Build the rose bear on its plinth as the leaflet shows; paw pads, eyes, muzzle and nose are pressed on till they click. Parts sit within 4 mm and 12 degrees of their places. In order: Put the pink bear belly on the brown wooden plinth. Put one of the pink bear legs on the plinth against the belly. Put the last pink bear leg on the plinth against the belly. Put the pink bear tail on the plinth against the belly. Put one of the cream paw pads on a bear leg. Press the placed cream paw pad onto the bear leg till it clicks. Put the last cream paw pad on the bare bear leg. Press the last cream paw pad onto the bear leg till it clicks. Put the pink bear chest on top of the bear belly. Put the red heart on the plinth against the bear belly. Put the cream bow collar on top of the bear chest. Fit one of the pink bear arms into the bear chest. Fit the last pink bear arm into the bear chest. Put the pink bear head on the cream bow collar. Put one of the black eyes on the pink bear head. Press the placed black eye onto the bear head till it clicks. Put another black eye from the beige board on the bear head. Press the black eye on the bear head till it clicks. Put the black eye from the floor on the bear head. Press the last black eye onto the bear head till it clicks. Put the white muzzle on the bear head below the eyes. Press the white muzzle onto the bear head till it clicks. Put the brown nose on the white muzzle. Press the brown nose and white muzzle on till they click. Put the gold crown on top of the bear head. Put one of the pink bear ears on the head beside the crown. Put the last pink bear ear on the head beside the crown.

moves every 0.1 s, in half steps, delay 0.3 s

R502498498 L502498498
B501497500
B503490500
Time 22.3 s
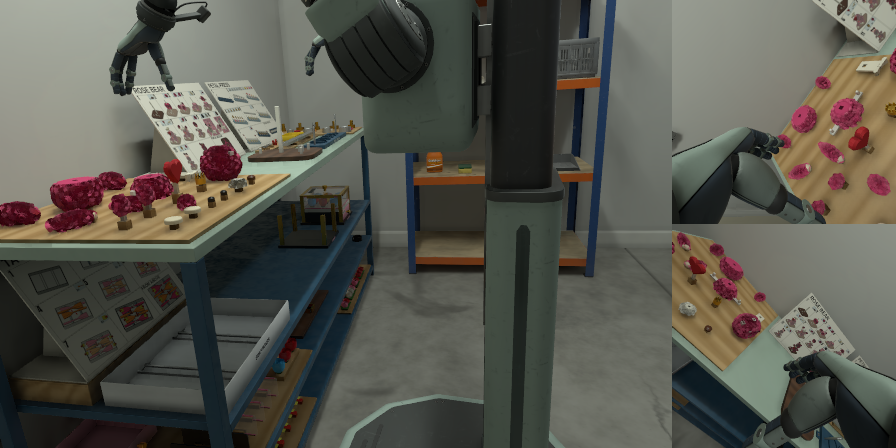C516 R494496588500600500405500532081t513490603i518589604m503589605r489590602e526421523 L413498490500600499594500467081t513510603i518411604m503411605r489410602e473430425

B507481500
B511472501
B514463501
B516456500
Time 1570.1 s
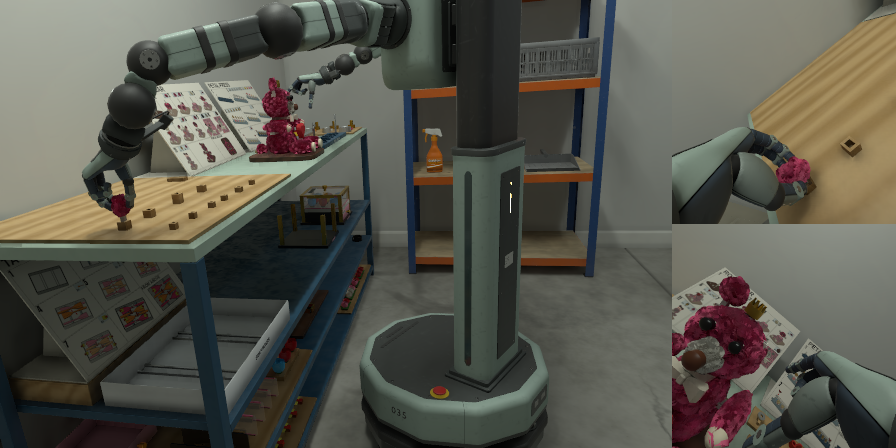C516 R466517695451587489414454521061t512490603i513589604m506536562r492534555e576459691 L399547469504597523598501479022t513479604i520444605m505445606r492466555e477479482

Lt500497499i500499500m500503499
Lt501488497i499502499m500507498r500500499
Lt502483495i499505498m500509497r500500497
Lt501484496
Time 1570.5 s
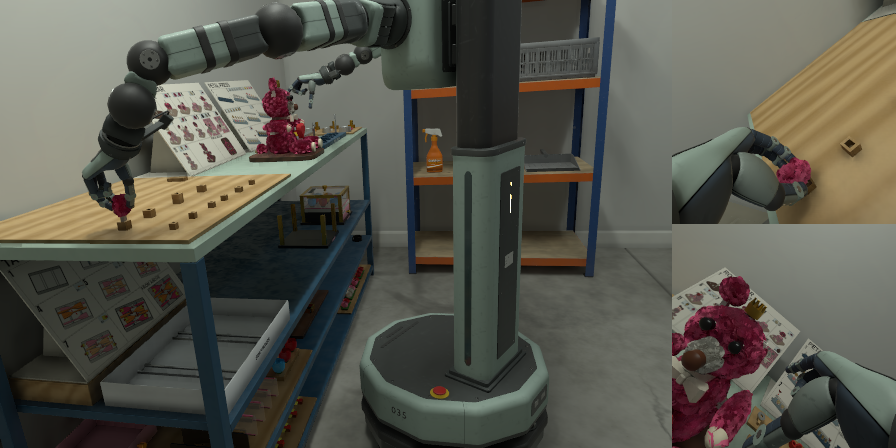C516 R466517695451587489414454521061t512490603i513589604m506536562r492534555e576459691 L399547469504597523598501479021t512480605i520448605m505446605r492466555e477479482

Li499507498m499509497
L502496502t501485496r500500498
L502494502m499510496r500500498
L502490502t501484496r500500498
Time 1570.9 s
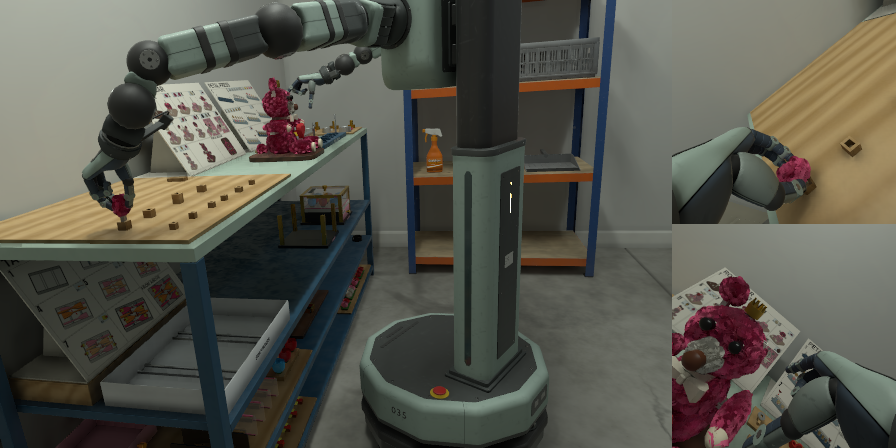C516 R466517695451587489414454521061t512490603i513589604m506536562r492534555e576459691 L399547469504597523598501479018t513477604i520447605m506447605r492466553e477479482

L502488500t501483495r500500498
L504488499r500500498
L504486501i499507498r500499498
L504484499t500482495r500499498
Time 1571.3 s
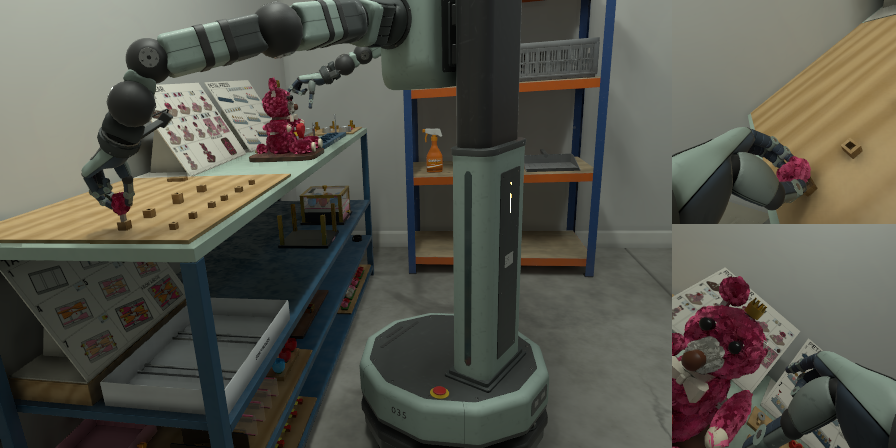C516 R466517695451587489414454521061t512490603i513589604m506536562r492534555e576459691 L399546469504597523598501479017t513478604i520447605m505448606r492466551e477479482

L504484499m500510496
L502482502i499508497m500510495r500499499
L502480502
L502480500t501481494m500511495r500499499
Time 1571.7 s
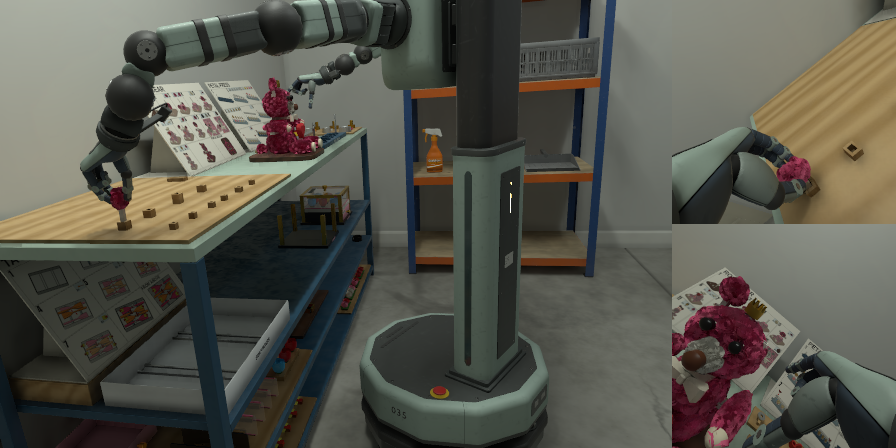C516 R466517695451587489414454521061t512490603i513589604m506536562r492534555e576459691 L399543469504597523598501479017t513477604i520447605m505448606r492465548e476478482

L504480499i499507498
L504486501t501479493
L504492501m499511495
hold
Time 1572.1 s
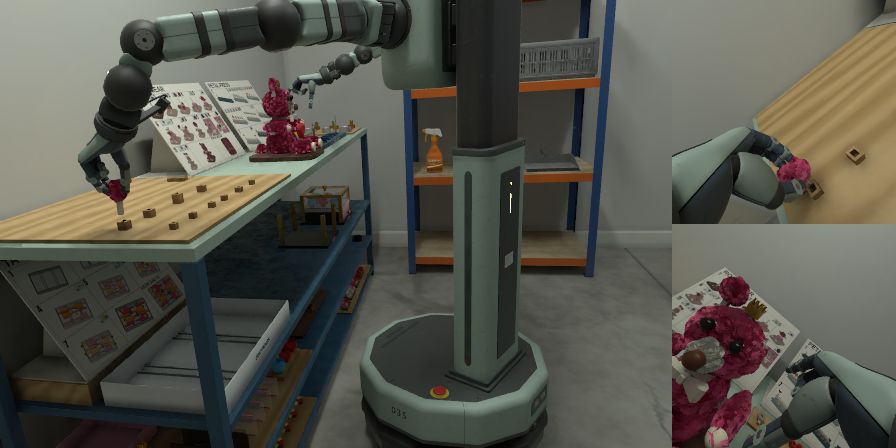C516 R466517695451587489414454521061t512490603i513589604m506536562r492534555e576459691 L399540469504597523598501479017t513478605i520448605m506448605r492464547e476476482

hold
L502496502
L503486505
L506476511
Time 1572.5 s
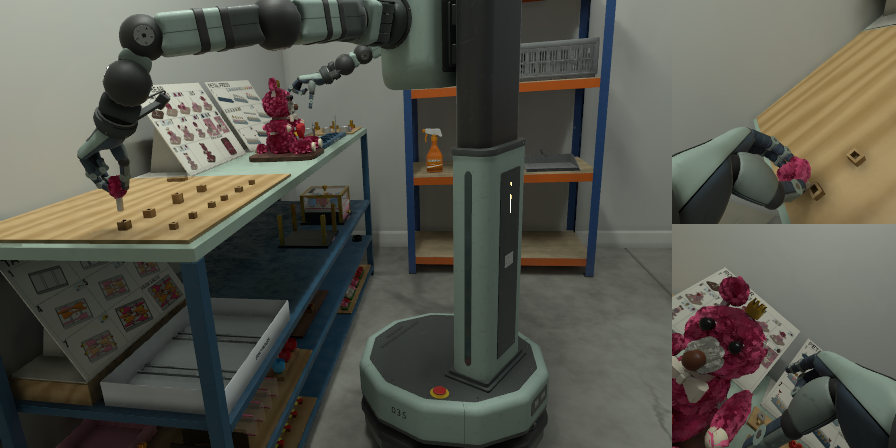C516 R466517695451587489414454521061t512490603i513589604m506536562r492534555e576459691 L399538469504597523598501479017t513477605i520448605m506448605r492464547e476476482

L513470522
L516466535
L520470555502502500500
L523478577e538532479
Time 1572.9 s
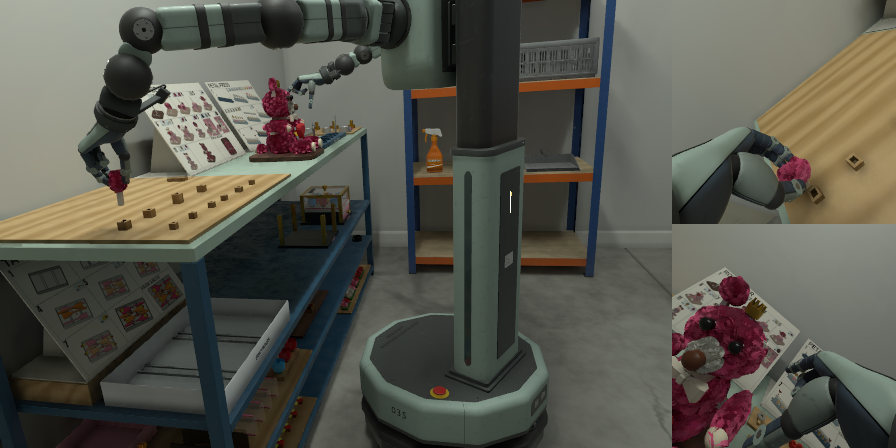C516 R466517695451587489414454521061t512490603i513589604m506536562r492534555e576459691 L400535470504597523598501479017t513477605i520448605m506448605r492464547e477475481

L524482589502504500500e534536486
L524486593e525528491
L525486595502504498500e516522497
L523484595
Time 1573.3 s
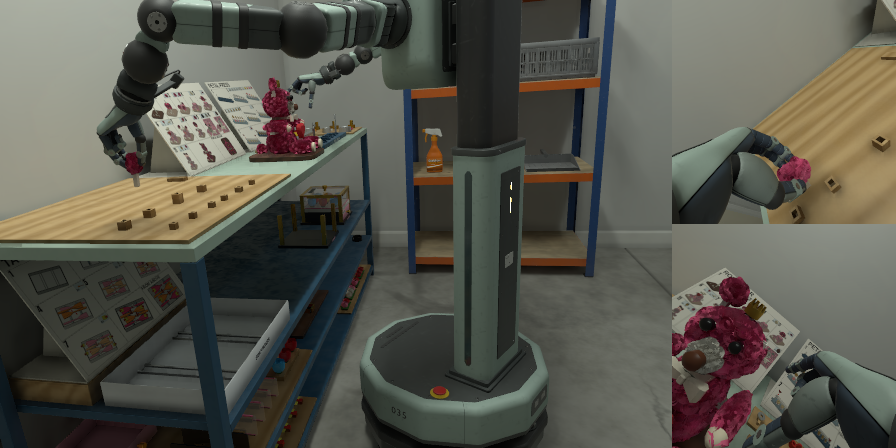C516 R466517695451586489414454521061t512490603i513589604m506536562r492534555e576459691 L404530484505597524598501478017t513477605i520448605m506448605r492464547e487480475

L523484593504502499500
L526484592504504499500
L526484592
L524482593502504500500
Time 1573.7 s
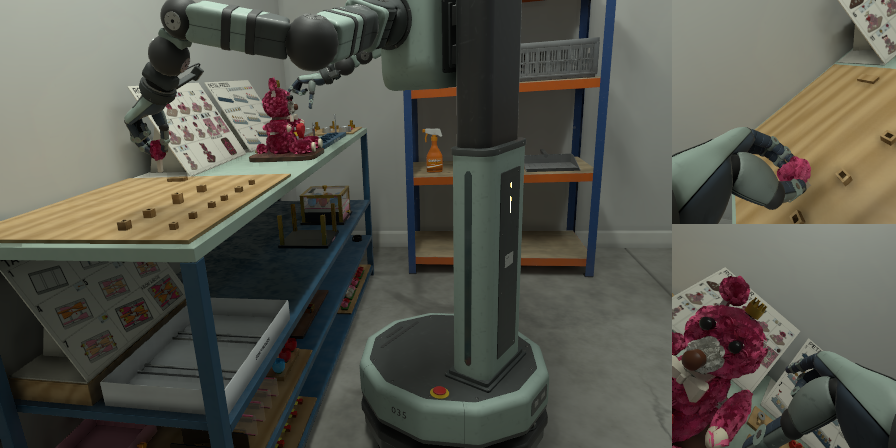C516 R466517695451587489414454521061t512490603i513589604m506536562r492534555e576459690 L408527505506597524597500476017t513477605i520448605m506448605r492464547e491485474

L524484593
L524486593502502498500
L524486593503504497500
L524484593
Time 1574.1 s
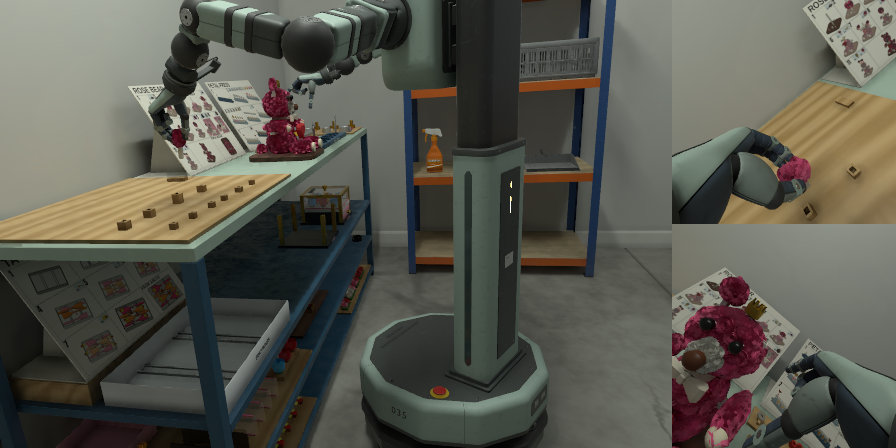C516 R466517695451587489414454521061t512490603i513589604m506536562r492534555e576459690 L413524526507596525596500474017t513477604i520448605m506448605r492464547e490486475

L526484591502504500500
L528484590502504500500
L528482590502502500500
L526482591502502500500
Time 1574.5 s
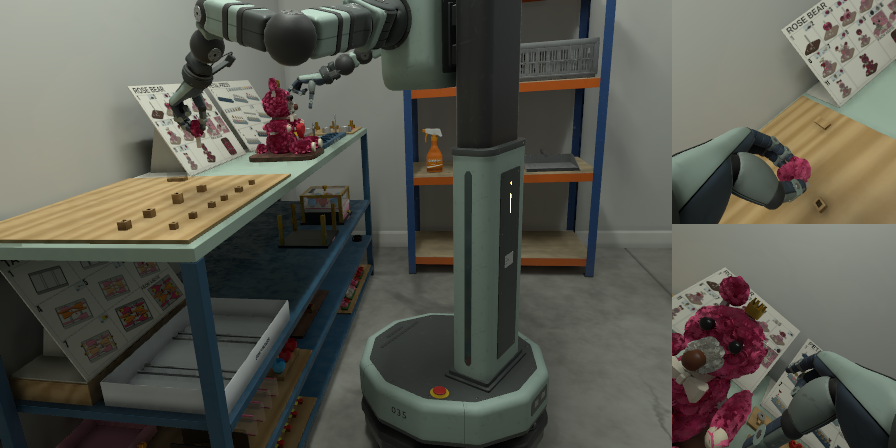C516 R466517695451587489414454521061t512490603i513589604m506536562r492534555e576459690 L418521547509596527596499472017t513477604i520448605m506448605r492464547e482483478

L526484592504504499500
L526484591t501480494m499512494
L529480588502502500500
L533476587
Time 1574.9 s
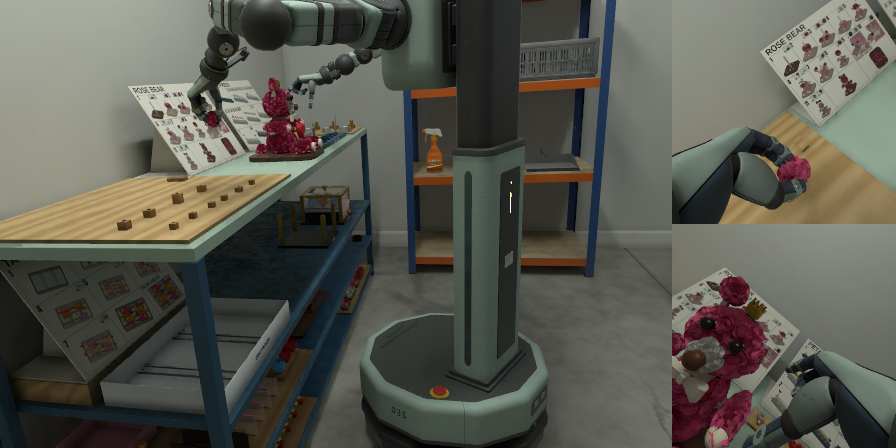C516 R466517695451587489414454521061t512490603i513589604m506536562r492534555e577459690 L423517567510596528595499470017t513477604i520448605m506448605r492464547e471475486

L541472583500500500500
L544468580500498498500
L546464580
L546464580498498500500e479426599
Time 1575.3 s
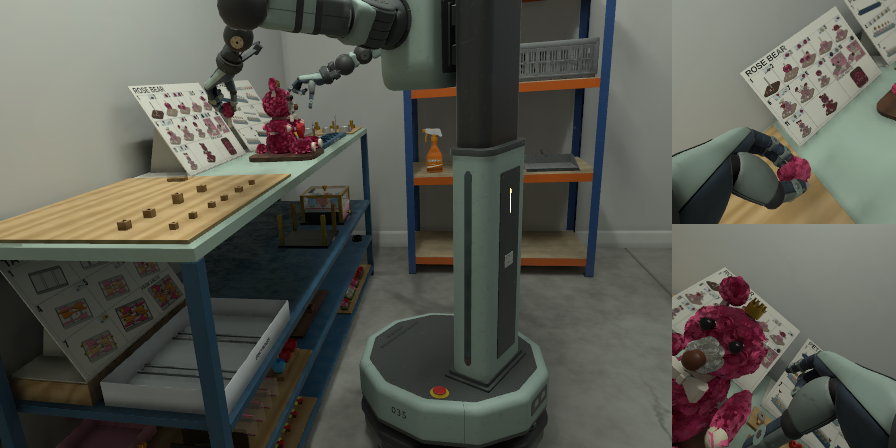C516 R466517695451587489414454521061t512490603i513589604m506536562r492534555e577459690 L429513587511595529595498468017t513477605i520448605m506448605r492464547e460465499

L546466580498496500500e494414602
L544468578e505420599
L543466576500496500500e517428597
L543464576e527434594
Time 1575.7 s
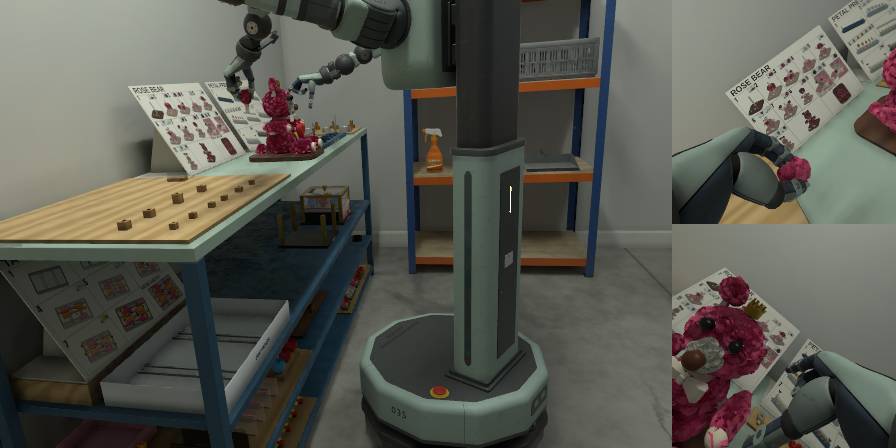C516 R466517695451586489414454521061t512490603i513589604m506536562r492534555e577459691 L439506606511595528595498470017t513477605i520448605m506448605r492464547e453451518

L543466576500498498500
L543466576498498498500e536452590
L543466576498496500500e546454588
L543466576e547466584
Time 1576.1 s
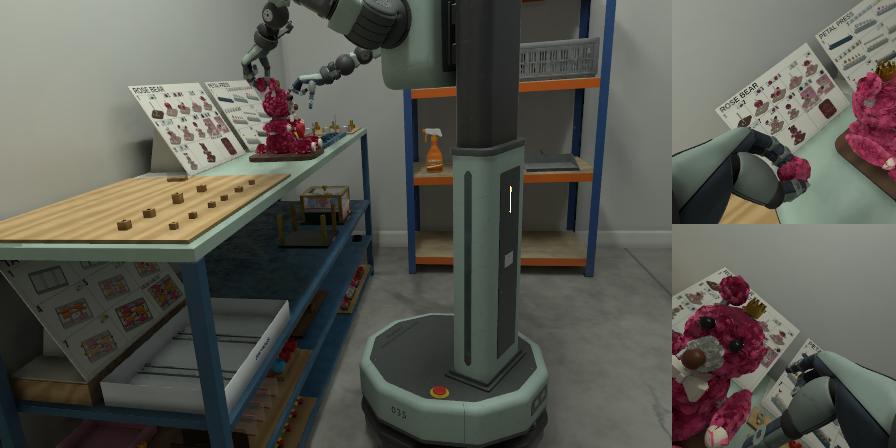C516 R466517695451586489414454521061t512490603i513589604m506536562r492534555e577459691 L448499623511596527596497473016t513477605i520448605m506448605r492464547e456434539

L542470579500498500500
L540472581e552484581
L533482583500498500500e559488581
L523488587
